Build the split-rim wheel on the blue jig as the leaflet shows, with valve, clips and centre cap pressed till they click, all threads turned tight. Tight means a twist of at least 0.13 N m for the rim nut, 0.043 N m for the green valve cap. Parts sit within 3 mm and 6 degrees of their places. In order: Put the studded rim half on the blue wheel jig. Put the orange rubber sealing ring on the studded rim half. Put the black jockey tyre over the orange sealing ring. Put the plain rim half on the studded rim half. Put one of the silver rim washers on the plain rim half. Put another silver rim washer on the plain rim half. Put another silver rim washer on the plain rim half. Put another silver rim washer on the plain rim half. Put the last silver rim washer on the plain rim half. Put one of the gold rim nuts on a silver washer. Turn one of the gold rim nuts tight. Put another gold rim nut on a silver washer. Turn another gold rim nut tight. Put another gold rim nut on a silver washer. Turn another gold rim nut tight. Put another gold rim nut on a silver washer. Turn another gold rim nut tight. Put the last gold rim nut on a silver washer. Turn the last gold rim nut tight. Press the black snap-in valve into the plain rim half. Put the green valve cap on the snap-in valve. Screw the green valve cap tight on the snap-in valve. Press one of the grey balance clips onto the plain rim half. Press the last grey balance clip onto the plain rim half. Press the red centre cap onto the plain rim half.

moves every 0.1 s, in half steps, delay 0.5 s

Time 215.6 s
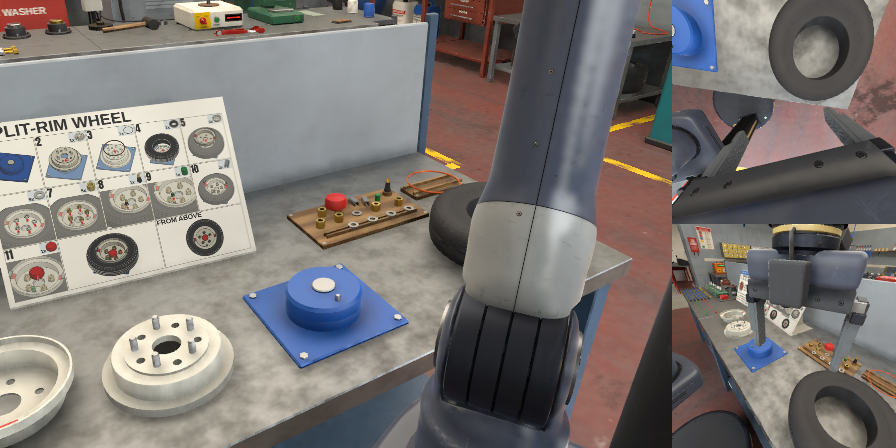C529 R582576461500600500553500585110e550503384

hold
B499496496
B498487486
R501500502 B496474473
B493461460
B490451449
B488444442
B488440437
B488440436
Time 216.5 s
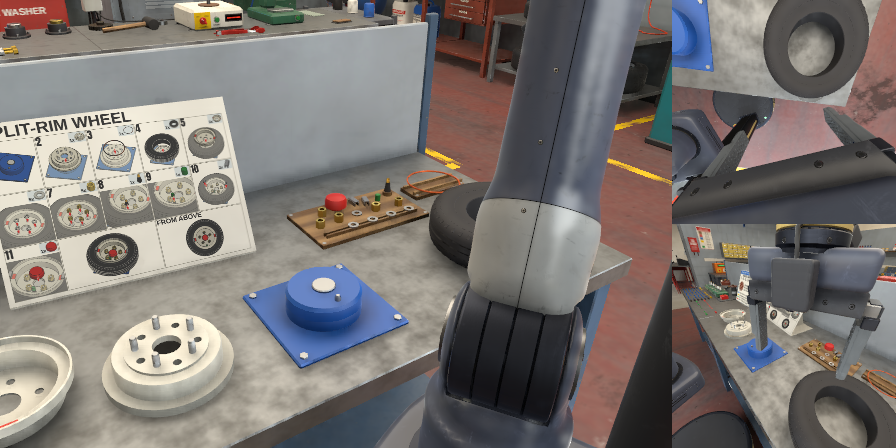C529 R587576462500600500555499583110e553503385

B488443439
B489447444
B491455452
B493466464
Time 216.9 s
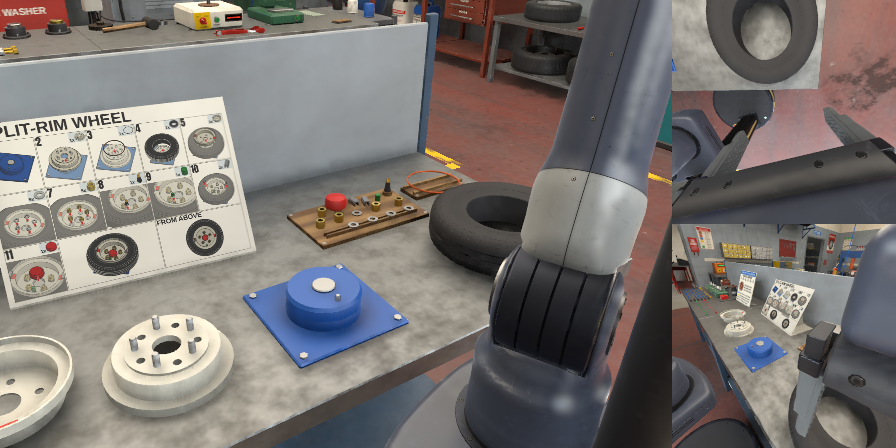C529 R621576471500600500568500574110e572503399

B496478477
B499491490
hold
hold
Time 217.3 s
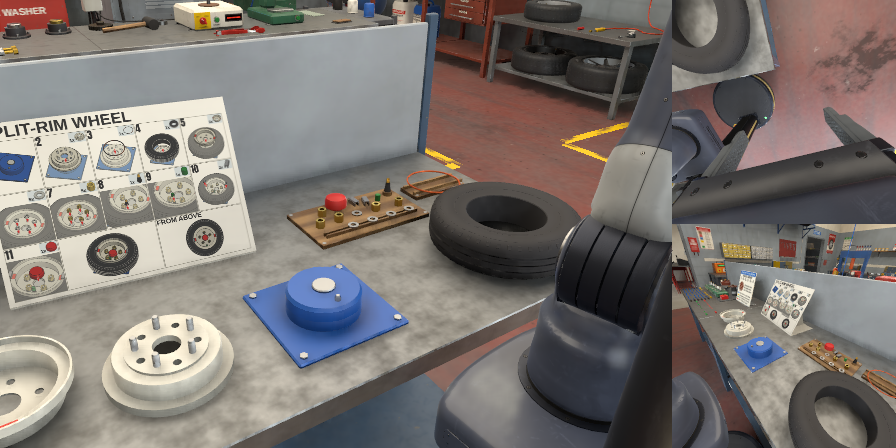C529 R660576474500600500580500560110e600503413

hold
hold
hold
hold
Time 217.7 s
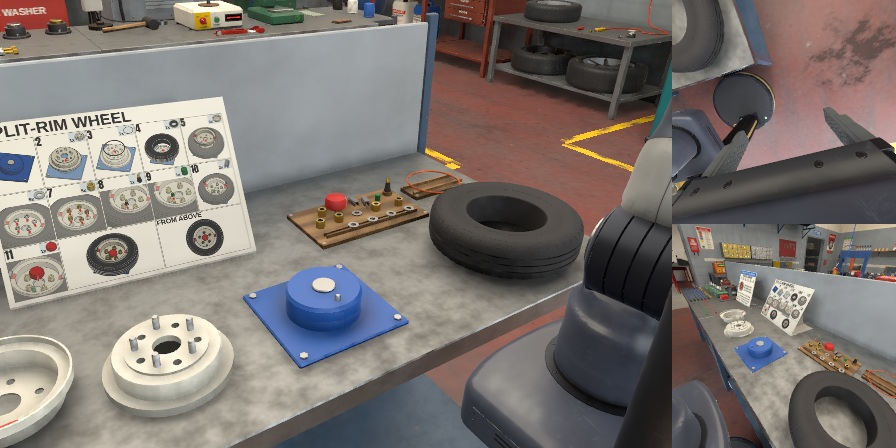C529 R673576473500600500583500556110e612503416

R472504493
R445508487
R419508479
R404510472
R396514468
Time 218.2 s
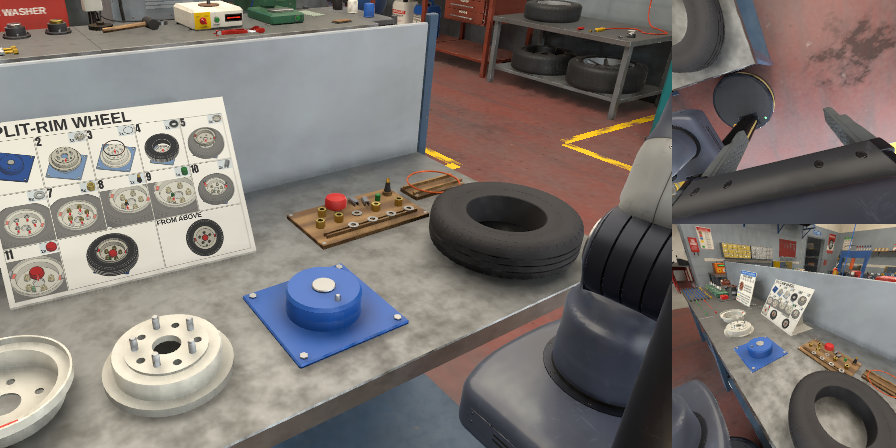C529 R672576474500600500583500556110e612503416

R394516470
R394518470
R393518471
R394514472
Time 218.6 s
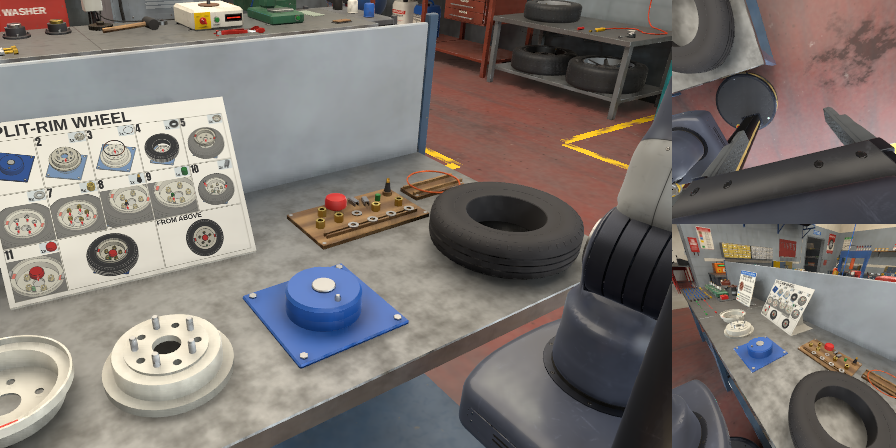C529 R662577471500600500583500556110e605501411

R399512476
R400512473
R397514470
R394510470
